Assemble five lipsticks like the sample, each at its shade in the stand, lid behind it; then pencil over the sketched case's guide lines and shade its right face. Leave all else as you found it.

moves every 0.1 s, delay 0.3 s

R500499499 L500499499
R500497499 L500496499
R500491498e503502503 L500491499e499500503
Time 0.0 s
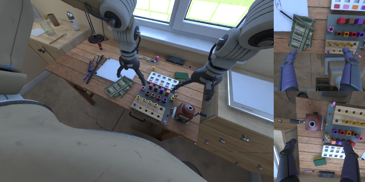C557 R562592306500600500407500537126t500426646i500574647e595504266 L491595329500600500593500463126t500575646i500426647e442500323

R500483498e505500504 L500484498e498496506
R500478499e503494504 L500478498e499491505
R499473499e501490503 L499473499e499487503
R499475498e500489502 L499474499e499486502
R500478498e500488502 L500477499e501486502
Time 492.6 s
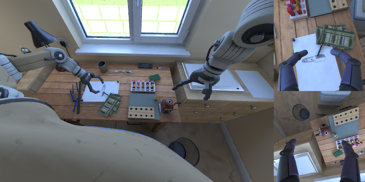C557 R564593308500600500407500537126t500426646i500574647e599513270 L432638348551586496485505401065t500540641i500459643e380553304

L500482490499486492500t500516501i500485501
L500482489499486492500t500504500i500497500
L499481488499486491500t500510500i500490500
L499483489499487491500
L499489493500491494500
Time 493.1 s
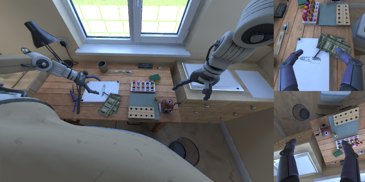C557 R564593308500600500407500537126t500426646i500574647e599513270 L432629344562578511512504401098t500558646i500442646e371539293

L500495497t500503500
hold
Lt500501500i500499500
hold
hold
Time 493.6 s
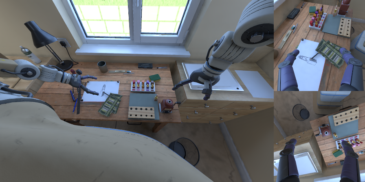C557 R564593308500600500407500537126t500426646i500574647e599513270 L431622340567571522531500405118t500568646i500433647e369529289

L500499499
hold
hold
hold
hold
hold
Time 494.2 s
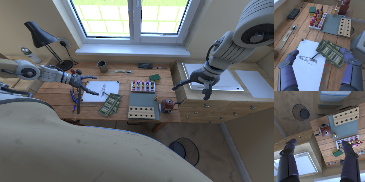C557 R564593308500600500407500537126t500426646i500574647e599513270 L431622340568570522530500405120t500569646i500432646e369529289

hold
hold
hold
hold
hold
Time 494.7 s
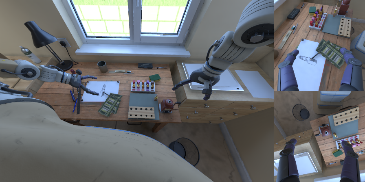C557 R564593308500600500407500537126t500426646i500574647e599513270 L431622340568570522530500405120t500569646i500432646e369529289

done
